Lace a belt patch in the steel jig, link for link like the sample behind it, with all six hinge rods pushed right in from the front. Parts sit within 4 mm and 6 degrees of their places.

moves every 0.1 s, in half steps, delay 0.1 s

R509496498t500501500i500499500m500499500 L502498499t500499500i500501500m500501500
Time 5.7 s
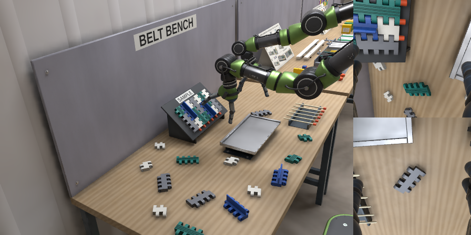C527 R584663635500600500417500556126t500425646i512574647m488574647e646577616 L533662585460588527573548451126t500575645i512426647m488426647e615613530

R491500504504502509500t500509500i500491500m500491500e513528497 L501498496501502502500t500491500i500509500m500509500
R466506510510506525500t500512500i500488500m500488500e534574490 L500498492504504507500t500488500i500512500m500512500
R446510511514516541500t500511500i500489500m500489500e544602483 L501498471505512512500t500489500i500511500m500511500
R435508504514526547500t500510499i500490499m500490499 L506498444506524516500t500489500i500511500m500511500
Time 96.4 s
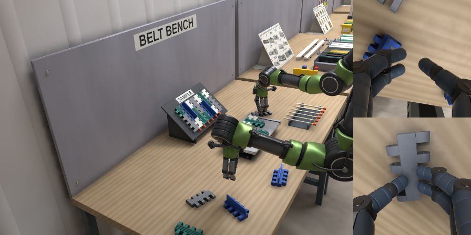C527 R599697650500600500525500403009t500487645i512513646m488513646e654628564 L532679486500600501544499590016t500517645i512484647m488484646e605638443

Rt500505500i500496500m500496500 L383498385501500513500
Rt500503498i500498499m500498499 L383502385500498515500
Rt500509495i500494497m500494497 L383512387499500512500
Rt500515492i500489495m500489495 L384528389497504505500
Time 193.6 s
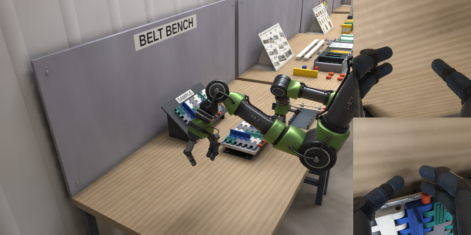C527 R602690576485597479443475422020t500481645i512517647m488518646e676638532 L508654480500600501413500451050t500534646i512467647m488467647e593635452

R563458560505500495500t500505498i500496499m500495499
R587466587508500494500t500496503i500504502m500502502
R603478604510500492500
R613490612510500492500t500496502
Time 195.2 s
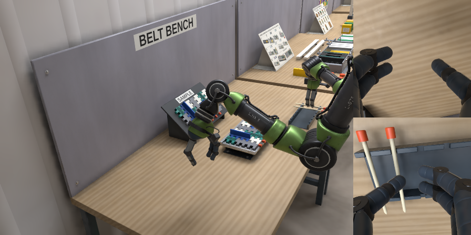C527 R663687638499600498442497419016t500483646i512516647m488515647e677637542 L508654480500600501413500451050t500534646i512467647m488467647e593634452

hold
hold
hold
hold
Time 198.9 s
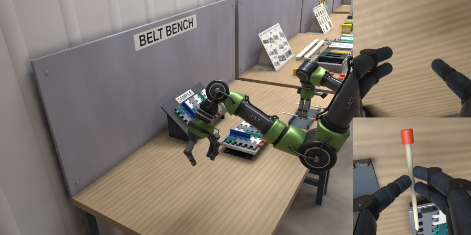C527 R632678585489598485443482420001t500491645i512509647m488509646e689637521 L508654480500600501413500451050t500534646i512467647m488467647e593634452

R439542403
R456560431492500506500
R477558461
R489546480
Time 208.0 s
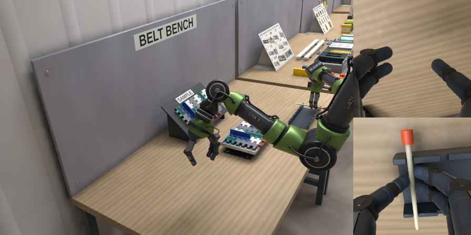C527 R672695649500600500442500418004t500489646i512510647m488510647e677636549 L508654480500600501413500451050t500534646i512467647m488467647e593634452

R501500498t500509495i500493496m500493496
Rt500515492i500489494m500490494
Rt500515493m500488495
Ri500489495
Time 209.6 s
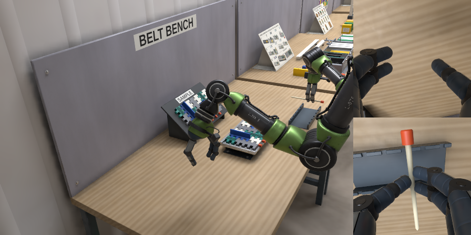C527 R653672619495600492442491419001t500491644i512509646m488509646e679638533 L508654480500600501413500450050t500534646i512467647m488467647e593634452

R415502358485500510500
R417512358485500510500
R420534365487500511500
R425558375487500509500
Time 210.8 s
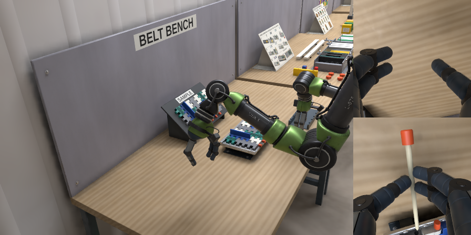C527 R627689577486597479444475421001t500491644i512509646m488509646e692637520 L508654480500600501413500451050t500534646i512467647m488467647e593634452

R502500499
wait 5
R502502501
R501504502499500502500
R496504507
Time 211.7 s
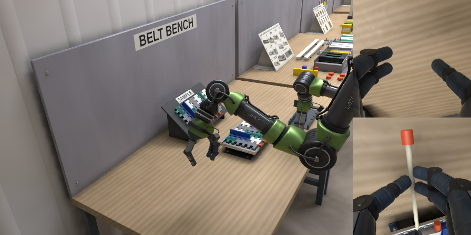C527 R627689577485597479444475421001t500491644i512509646m488509646e692637520 L508654480500600501413500451050t500534646i512467647m488467647e593634452

R489500510
R485498510
R482498512t500513495i500488495m500487494
R480500513
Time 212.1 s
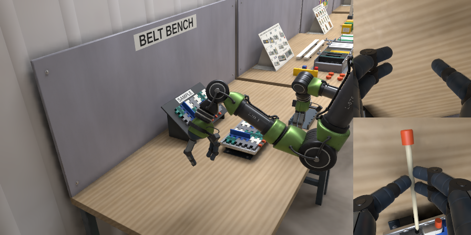C527 R625690578485597479444474421001t500491644i512509646m488509646e691637521 L508654480500600501413500451050t500534646i512467647m488467647e593634452

R475500518
R464500528
R454500535
R443498543
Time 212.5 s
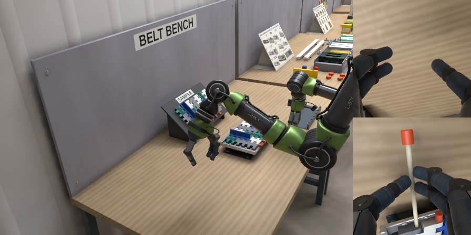C527 R621690581485597479444474421001t500490645i512509646m488509646e687638524 L508654480500600501413500451050t500534646i512467647m488467647e593634452

R441498543t500510495i500491496m500490495
R449498536t500503499i500497499m500497499
R462498525t500499500i500501500m500501500
R480498513t500498500i500502500m500502500
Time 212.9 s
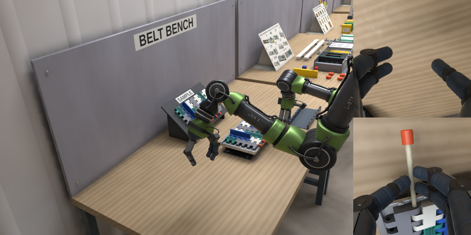C527 R611690588485597479444474421003t500490645i512509646m488509646e678638532 L508654480500600501413500451050t500534646i512467647m488467647e593634452

R495498503t500497500i500503500m500503500
R515498491t500496500i500504500m500504500
R530500479t500493500i500507500m500507500
R553500462
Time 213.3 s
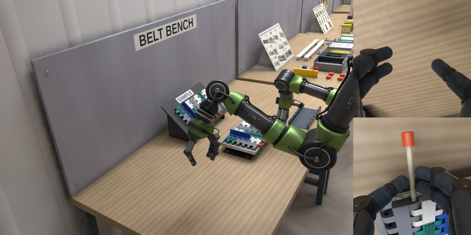C527 R610690589485597479444474421010t500486645i512513647m488513647e676638533 L508654480500600501413500451050t500534646i512467647m488467647e593635452

R571500450
R581500445
R581500451
R570504471
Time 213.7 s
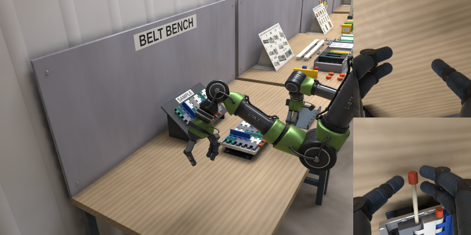C527 R620690583485597479444474421020t500481645i512518647m488518647e685638526 L508654480500600501413500451050t500534646i512467647m488467647e593635452

R555508494
R526508511
R499504520
R474500528
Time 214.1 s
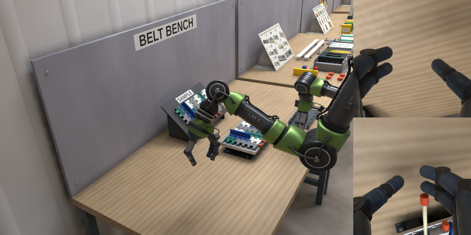C527 R629691580484597479444474422020t500481645i512518647m488518647e691637519 L508654480500600501413500450050t500534646i512467647m488467647e593634452

R458498534
R446498540
R439498544
R441498543
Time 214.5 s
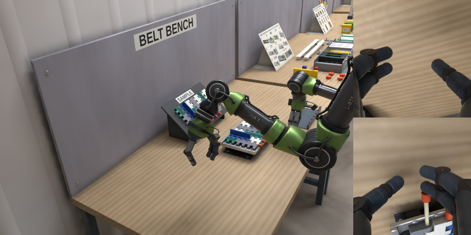C527 R622691586485597479444474421020t500481645i512518647m488518647e686638525 L508654480500600501413500451050t500534646i512467647m488467647e593634452

R449498538
R462498527
R477498517
R488498507
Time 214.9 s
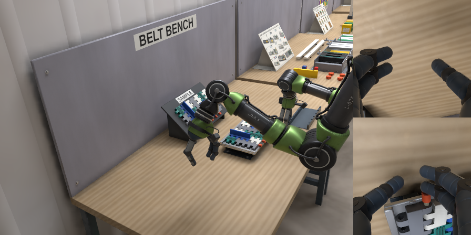C527 R614691592485597479444474421020t500481645i512518647m488518647e678638532 L508654480500600501413500451050t500534646i512467647m488467647e593634452

hold
hold
hold
R502498501
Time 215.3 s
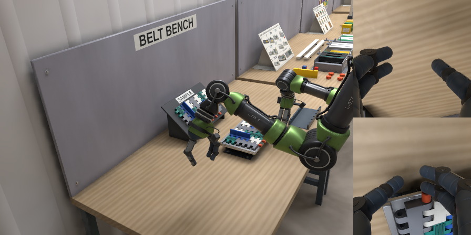C527 R613691592485597479444474421020t500481645i512518647m488518647e676638533 L508654480500600501413500451050t500534646i512467647m488467647e593635452

hold
R507496496502502501500
R513494491t500495500i500505500m500505500
R517490492t500487500i500513500m500513500
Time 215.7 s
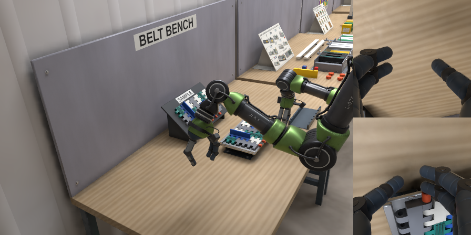C527 R613691592485597480443474422020t500481645i512518647m488518647e676638533 L508654480500600501413500451050t500534646i512467647m488467647e593634452

R518482496t500486500i500514500m500514500
R528466505
R540446515
R557428521
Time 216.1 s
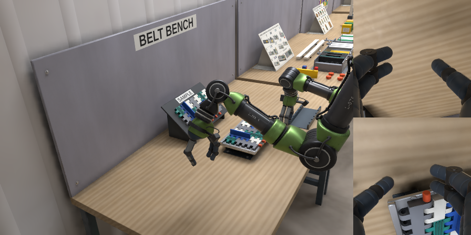C527 R615688592484597480443475422047t500467645i512531647m488531647e678638532 L508654480500600501413500451050t500534646i512467647m488467647e593634452

R568416524m500501500
R570414525
R563422521
R546440514
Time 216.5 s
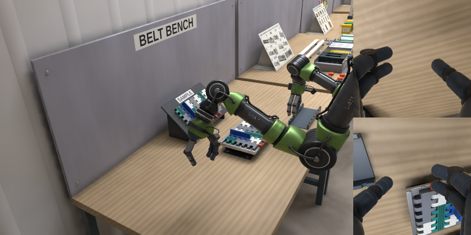C527 R626674596484597480443475422050t500466645i512533647m488533647e680638530 L508654480500600501413500451050t500534646i512467647m488467647e593634452

R529462508
R514480504
hold
hold
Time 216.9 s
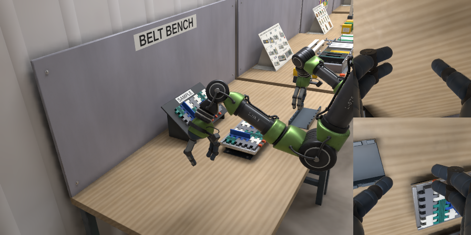C527 R631668598484597480443475422050t500466645i512533647m488533647e679638531 L508654480500600501413500451050t500534646i512467647m488467647e593634452

hold
hold
hold
hold
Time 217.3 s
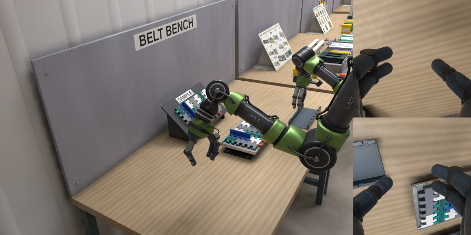C527 R631668598484597480443475422050t500466645i512533647m488533647e679638531 L508654480500600501413500451050t500534646i512467647m488467647e593634452

hold
hold
hold
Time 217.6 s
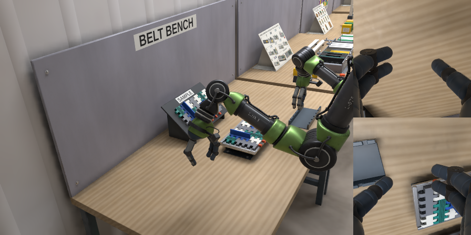C527 R631668598484597480443475422050t500466645i512533647m488533647e679638531 L508654480500600501413500451050t500534646i512467647m488467647e593634452

hold
R502498499
done
